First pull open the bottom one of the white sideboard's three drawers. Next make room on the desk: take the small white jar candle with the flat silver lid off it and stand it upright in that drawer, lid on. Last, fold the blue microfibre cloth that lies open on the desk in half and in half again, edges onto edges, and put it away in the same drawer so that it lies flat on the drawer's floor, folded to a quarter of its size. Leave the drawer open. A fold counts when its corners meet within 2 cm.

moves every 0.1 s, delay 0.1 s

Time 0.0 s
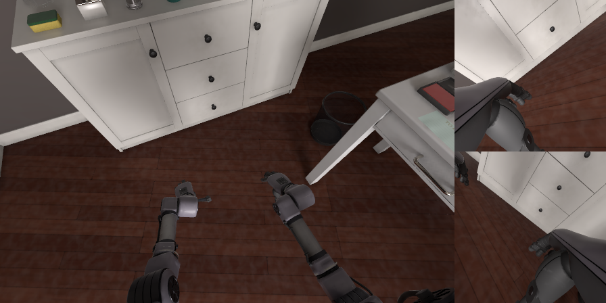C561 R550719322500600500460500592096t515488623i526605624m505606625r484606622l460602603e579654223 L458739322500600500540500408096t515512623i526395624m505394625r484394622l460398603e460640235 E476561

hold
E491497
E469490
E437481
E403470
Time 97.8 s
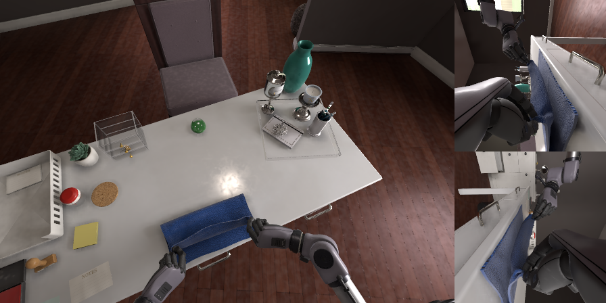C562 R523682279458557570410478463000t515544623i521558626m505549623r488543556l472540551e595637183 L458682255482557580409522464000t516457622i522441625m505444624r488457556l472460551e472637136 E480562

R501508497 L501507496501501501500
R501504499 L501504499
L500501500500500500500
hold
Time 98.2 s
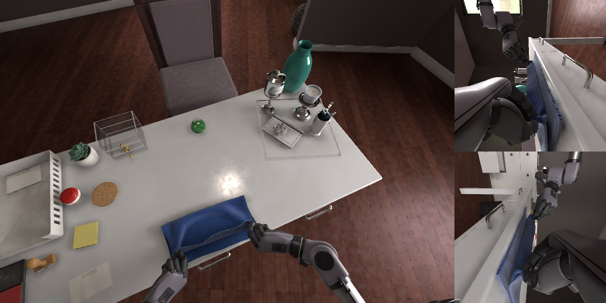C562 R524686276457555571410478463000t515544623i521558626m505549623r488543556l472540551e596636182 L459686253482555582409522466000t516457622i522441625m505444624r488457556l472460551e470636135 E480562

R500500500501500500500
L500500500
hold
hold
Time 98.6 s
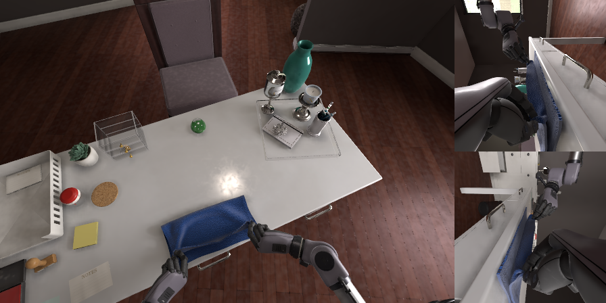C562 R524686276457555572410478463000t515544623i521558626m505549623r488543556l472540551e596636182 L459686253482555582409522465000t516457622i522441625m505444624r488457556l472460551e470636135 E480562

hold
hold
R499499500
hold
hold
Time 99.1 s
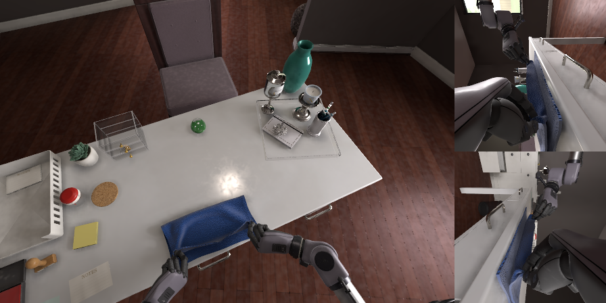C562 R524686276457555572410478463000t515544623i521558626m505549623r488543556l472540551e596636182 L459686253482555582409522465000t516457622i522441625m505444624r488457556l472460551e470636135 E480562

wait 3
R500500499 L501500497
R501500497 L503500494
R501500496 L504500491
R502501497 L503500492
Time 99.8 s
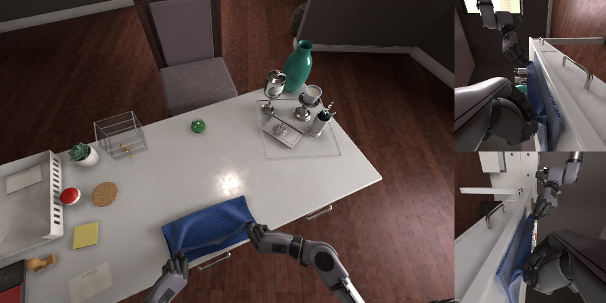C562 R524686276457555572410478463000t515544623i521558626m505549623r488543556l472540551e596636181 L459686252482555582409522465000t516457622i522441625m505444624r488457556l472460551e470635134 E480562

R501500499 L502500495
R500500500
hold
hold
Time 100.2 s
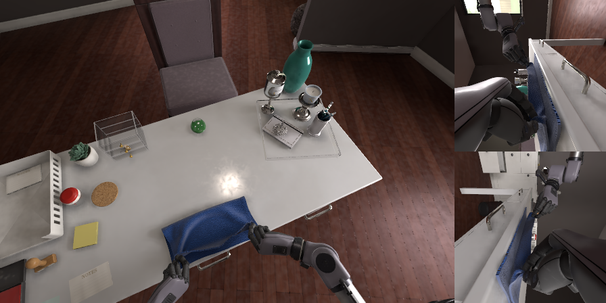C562 R525686275457555572410478463000t515544623i521558626m505549623r488543556l472540551e597635181 L460686249482555582409522465000t516457622i522441625m505444624r488457556l472460551e471633132 E480562

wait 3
Rt501505497i499494497m500503500r500499502l500499502 Lt500496498i500503499m500501499r500501502l500501502
Rt500489500i501506499m500513501r500499505l501498505 Lt499511501i501493500m500491500r500501505l501502505
Rt500479502i501514500m500518502r500497508 Lt499521502i501486501m500483501r500503509l501503506
Rt500475502i502516500m500521502r500499506l500499505 Lt499523502i501485500m500483501l501502506
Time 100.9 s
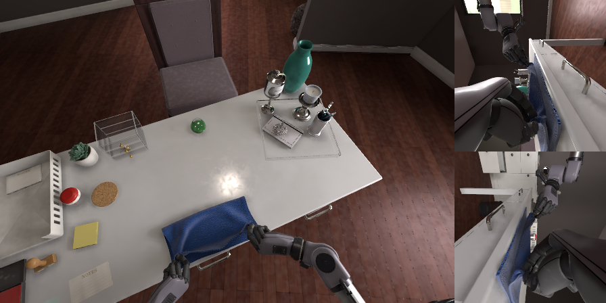C562 R525686275457555572410478463004t515540623i522561625m505557623r488542559l473538554e597635181 L460686249482555582409522465008t516462623i522438625m505439624r488458559l473462554e471633132 E480562

Rt500484501i501511500m500514501r500499505l500499505 Lt500515501i501491500m500490501r500501505l500500504
Lt500506500
Ri500501500r500499502l500500502
hold
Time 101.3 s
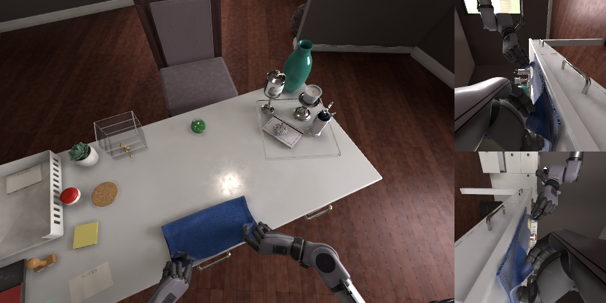C562 R525686275457555572410478463039t515520624i523574625m505574625r489540565l473537559e597635181 L460686249482555582409522465040t515481624i523426625m505426625r489460566l473463559e471633132 E480562

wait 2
R500499500
L500499500
R500499500
R500499500 L500499500
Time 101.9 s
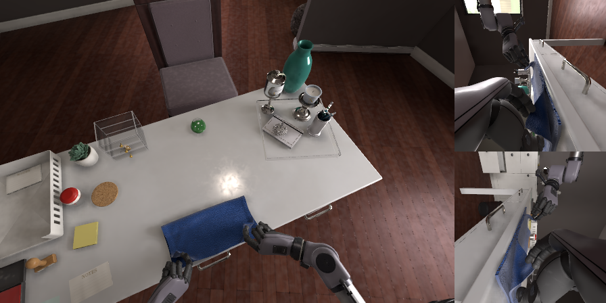C562 R525686275457555572410478463040t515519624i523575625m505574625r489540566l473538560e597635181 L460686249482555582409522465040t515481624i523426625m505426625r489460566l473462559e471633132 E480562

L499498500
R501498501 L498497500
R505494503 L494494499
R510489507 L489490498
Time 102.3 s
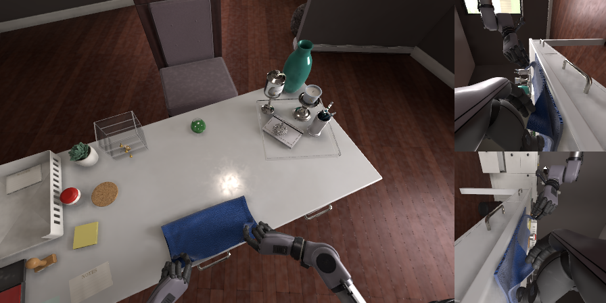C562 R525685275457555572410478463040t515519624i523575625m505574625r489540566l473538560e597635181 L460685249482555582409522465040t515481624i523426625m505426625r489460566l473462559e470633132 E480562

R515485510 L482486497
R518482513499500500500 L477482497499500500500
R517483513496502499500 L478483499497498498500
R514486512493504498500 L482485501494496497500
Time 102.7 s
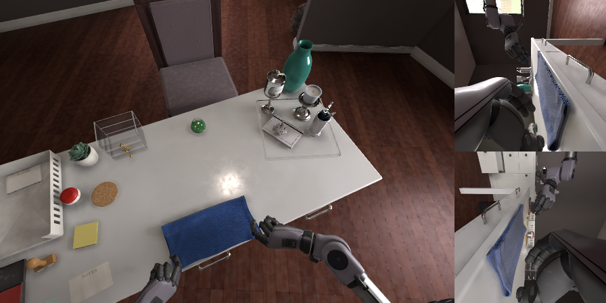C562 R531679279457556571410478463040t515519624i523575625m505574625r489540566l473538560e610631188 L452679248483556581409522465040t515481624i523426625m505426625r489460566l473462559e457630128 E480562

R508491509489505497500 L487491502490494495500
R504495507486507496500 L490495504486493493500
R502497507484509495500 L491497506485491493500
R502497507483509494500 L491497507484491493500
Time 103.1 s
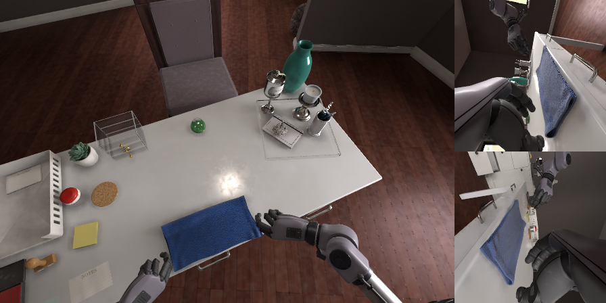C562 R535676283466569563406477474040t515519624i523575625m505574625r489540566l473538560e614630192 L447676249482570569414523454040t515481624i523426625m505426626r489460566l473462559e452631128 E480562

R502497507483509494500 L492497507484491492500
R501498507483509494500 L492498507484491492500
R501498507483509495500 L492498506484491492500
R501498507483508495500 L492498506484492492500
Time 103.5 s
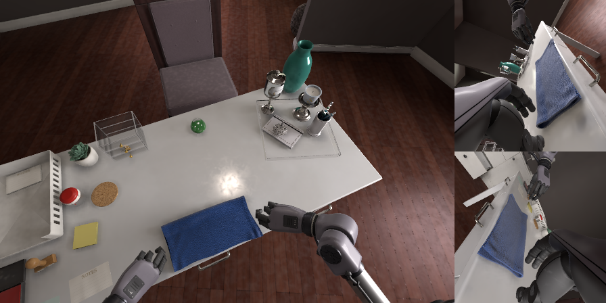C562 R536676285479585548402480492040t515519624i523575625m505574625r489540566l473538560e605637193 L443676251483585549423520439040t515481624i523426625m505426626r489460566l473462559e457638137 E480562

R502498507483508495500 L492498507484492492500
R501498507483508495500 L491498508484491492500
R501499507483508495500 L491498507484491492500
R502499508483508494500 L492499507484492492500
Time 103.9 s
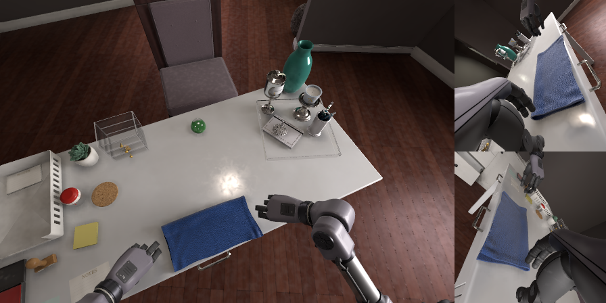C562 R537675287488595530401486506040t515519624i523575625m505574625r489540566l473538560e598644200 L440675252488595530432514428040t515481624i523426625m505426626r489460566l473462559e455645148 E480562

R502498508483508494500 L491499507485492492500
R501498507485508495500 L492499506486493493500
R502499505488506496500 L494499504488494494500
R501500503492504497500 L496499503492496496500
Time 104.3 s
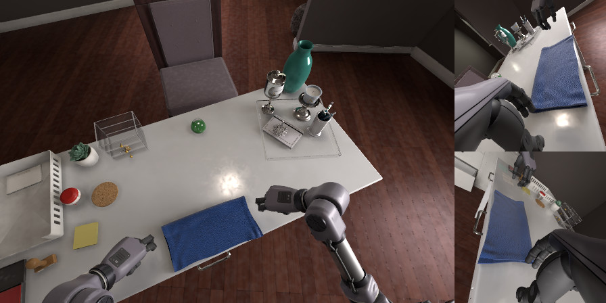C562 R538675289498600508402496519040t515519624i523575625m505574625r489540566l473538560e592649211 L437675254496600508442504419040t515481624i523426625m505426626r489460566l473462559e449650160 E480562

R501500502496502499500 L498500502496498498500
R500500500498501500500
hold
hold
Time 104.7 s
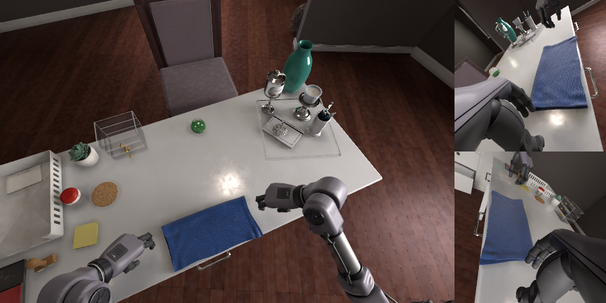C562 R539675289500600500403500523040t515519624i523575625m505574625r489540566l473538560e591650215 L436675255500600500445500416040t515481624i523426625m505426626r489460566l473462559e446651164 E480562

hold
B498499504
B495497511
B492494520
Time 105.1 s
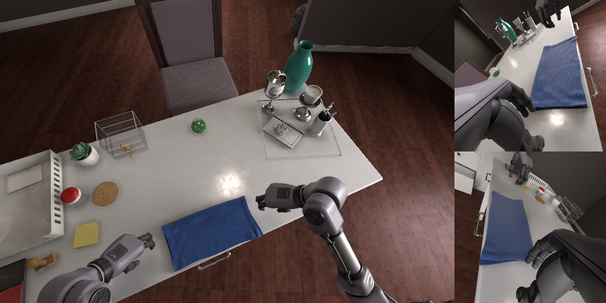C562 R538675289500600500403500523040t515519624i523575625m505574625r489540566l473538560e591650215 L436675255500600500445500416040t515481624i523426625m505426626r489460566l473462559e446651164 E480562

B489490529
B486487538
B482484547
B479481554
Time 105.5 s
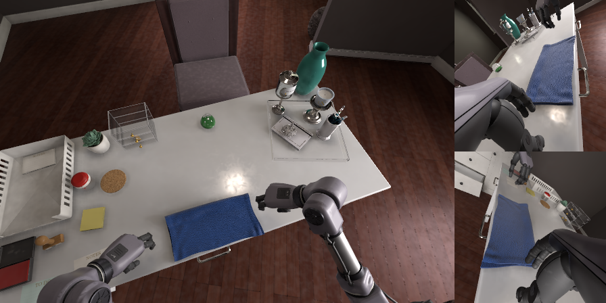C562 R538675289500600500403500523040t515519624i523575625m505574625r489540566l473538560e591650215 L436675255500600500445500416040t515481624i523426625m505426626r489460566l473462559e446651164 E480562

B476479561
R501500500 B475477567
B473475573
B471472578
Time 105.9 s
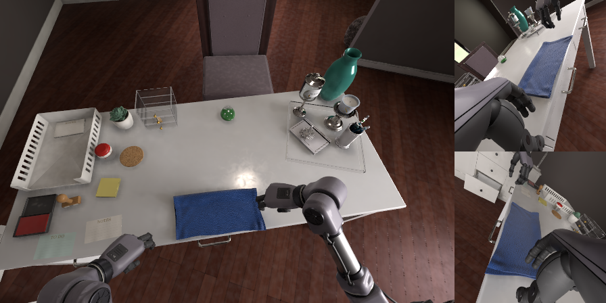C562 R539675289500600500403500523040t515519624i523575625m505574625r489540566l473538560e591650215 L436675255500600500445500416040t515481624i523426625m505426626r489460566l473462559e446651164 E480562

B470472580
B469471582
B469470584
B468469587
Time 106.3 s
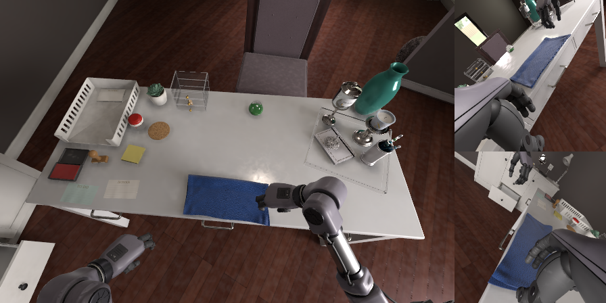C562 R539675289500600500403500523040t515519624i523575625m505574625r489540566l473538560e590650215 L436675255500600500445500416040t515481624i523426625m505426626r489460566l473462559e446651164 E480562

B468469587
B468470585
B469471582
B471472579
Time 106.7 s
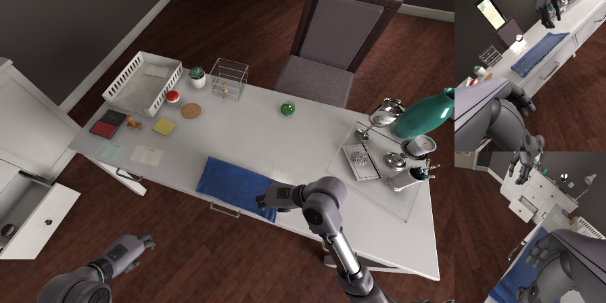C562 R539675289500600500403500523040t515519624i523575625m505574625r489540566l473538560e590650215 L436675255500600500445500416040t515481624i523426625m505426626r489460566l473462559e446651164 E480562

B472473577
B473475571
B475478565
B478480559
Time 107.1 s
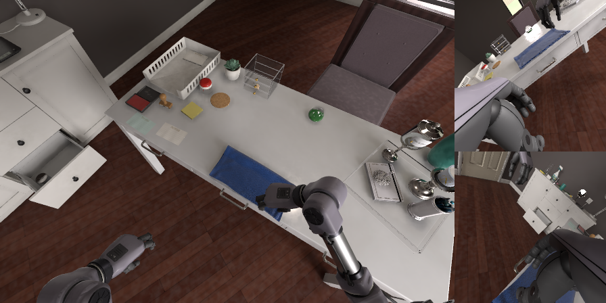C562 R539675289500600500403500523040t515519624i523575625m505574625r489540566l473538560e589650214 L436675255500600500445500416040t515481624i523426625m505426626r489460566l473462559e444651166 E480562

B480482553
B482484545
L500500500 B486488537
B489491529
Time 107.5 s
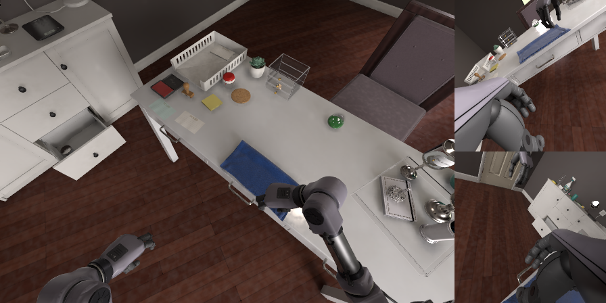C562 R539675289500600500403500523040t515519624i523575625m505574625r489540566l473538560e590650215 L437675255500600500445500416040t515481624i523426625m505426626r489460566l473462559e445651165 E480562

B493494519
B496497509
hold
hold
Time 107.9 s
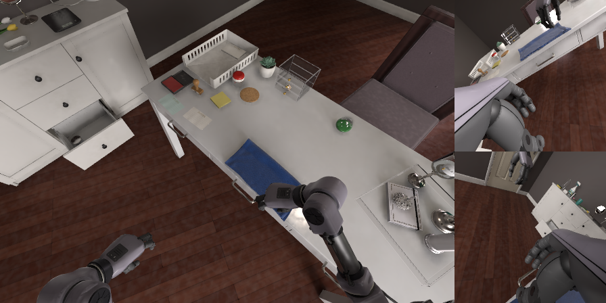C562 R539675289500600500403500523040t515519624i523575625m505574625r489540566l473538560e591650215 L437675255500600500445500416040t515481624i523426625m505426626r489460566l473462559e446651164 E480562

hold
hold
hold
R504501502500503500500t500498500i500502500m500502500
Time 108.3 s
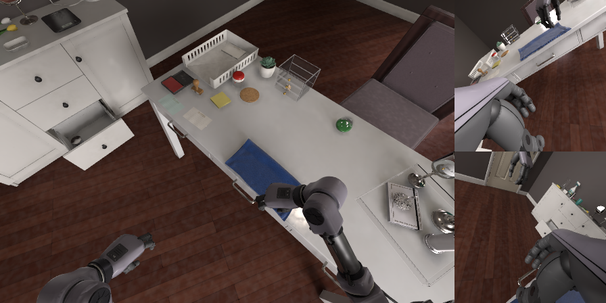C562 R539675289500600500403500523040t515519624i523575625m505574625r489540566l473538560e591650215 L436675255500600500445500416040t515481624i523426625m505426626r489460566l473462559e446651164 E480562

R509502506500507500500t500495500i500505500m500505500
R518504511501513501500
R525505515501518501500
R530506517501521501500
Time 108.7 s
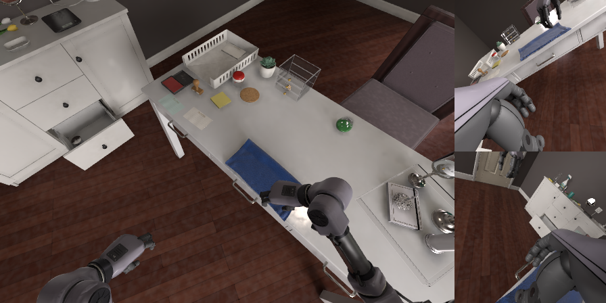C562 R544676293499600500407499536049t515515624i523579625m505579625r489540566l473538560e598647215 L436675255500600500445500416040t515481624i523426625m505426626r489460566l473462559e446651164 E480562

R531507519501523501500
R530507519501523501500
R528507517501522501500
R522505513502517501500
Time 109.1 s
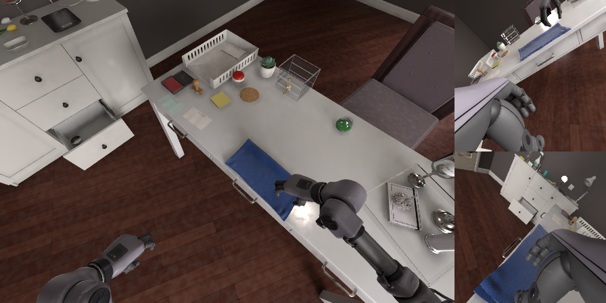C562 R556679300498600501422498563050t515514624i523579625m505579625r489540566l473538560e616637216 L436675255500600500445500416040t515481624i523426625m505426626r489460566l473462559e446651164 E480562

R515503509502511501500
R507502504501506500500
hold
R500500500
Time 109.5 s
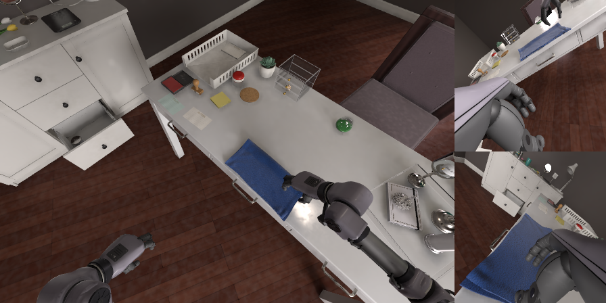C562 R561680303498600503432496574050t515514624i523579625m505579625r489540566l473538560e622632216 L436675255500600500445500416040t515481624i523426625m505426626r489460566l473462559e446651164 E480562

hold
hold
hold
hold
R499506501
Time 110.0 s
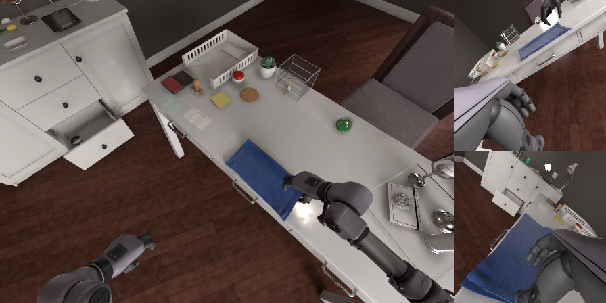C562 R561680303498600503432496574050t515514624i523579625m505579625r489540566l473538560e622632215 L436675255500600500445500416040t515481624i523426625m505426626r489460566l473462559e446651164 E480562

R498512503
R496518504
R495522504
R496521502
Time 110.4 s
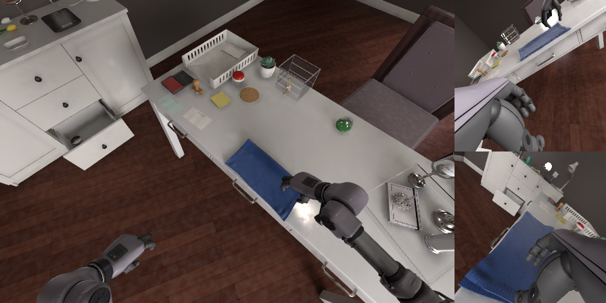C562 R560684304498600503432497574050t515514624i523579625m505579625r489540566l473538560e616636214 L436675255500600500445500416040t515481624i523426625m505426626r489460566l473462559e446651164 E480562

R498517501
R500511500
R501507500
R501504500
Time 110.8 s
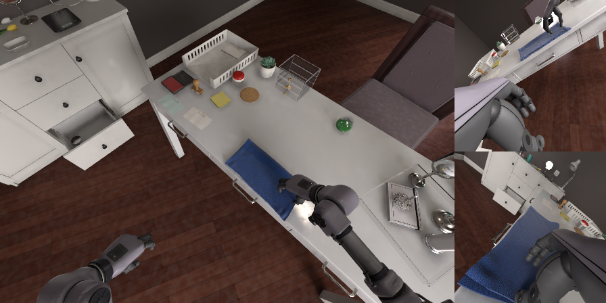C562 R559691305498600503432496574050t515514624i523579625m505579625r489540566l473538560e609641212 L436675255500600500445500416040t515481624i523426625m505426626r489460566l473462559e446651164 E480562

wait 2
Rt500501500i500499500m500499500
R500502500i500498500
Rt500504500i500496500m500497500
R499502501t500506500i500498500m500498500
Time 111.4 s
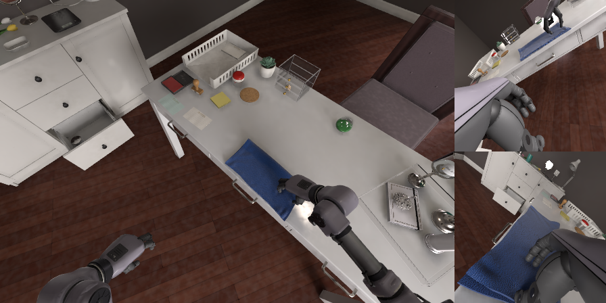C562 R559692305498600503432496574049t515514624i523579625m505579625r489540566l473538560e609641212 L436675255500600500445500416040t515481624i523426625m505426626r489460566l473462559e446651164 E480562

R498502502t500514498i500495499m500495499r500500498l500500498
R498502502t501520496i499491498m500492498r500500497
R498502502t501519496i499490498m500491498r500500497l500500497
R498501502t501513497i499491499m500492499r500500497
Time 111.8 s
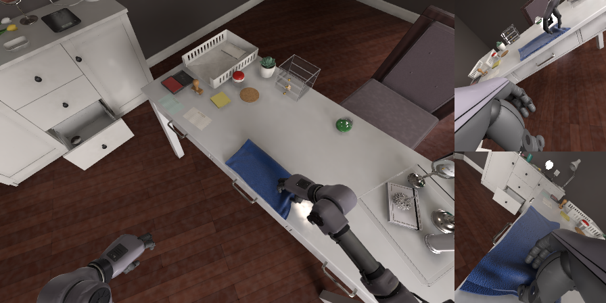C562 R559692306498600503432497574031t515527623i523573625m505573624r489540564l473538558e608642213 L436675255500600500445500416040t515481624i523426625m505426626r489460566l473462559e446651164 E480562

R498501502t501508498i499493499m500493499r500500497l500500498
R498501502t501506499i500494499m500494499r500500497l500500498
R498501502t500506499i500494499m500495499r500500497l500500498
R498500502t500506499m500495500r500501497l500500498
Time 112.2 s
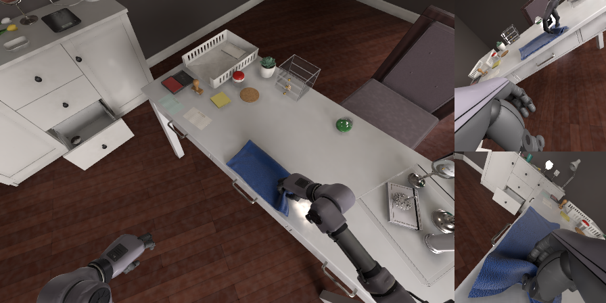C562 R558692307498600503432496574010t516539620i522564623m505564623r489540560l473538556e606643213 L436675255500600500445500416040t515481624i523426625m505426626r489460566l473462559e446651164 E480562

R498500502t500507499i500495500l500501498
R498501502t501507498i500494499m500495499r500501498l500501498
R498501503t501508498i499493499m500495499r500501498l500501498
R498501503t501509497i499493498m500494498r500501499
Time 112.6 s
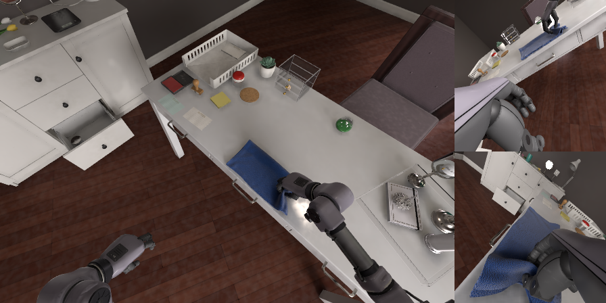C562 R557692308498600503432496574007t516540621i522562624m505562623r488541557l473538553e605644214 L436675255500600500445500416040t515481624i523426625m505426626r489460566l473462559e446651164 E480562

R497501502r500502499l500501499
R497501502t501510496i499492498m500494498
R498502502l500501499
R498502502
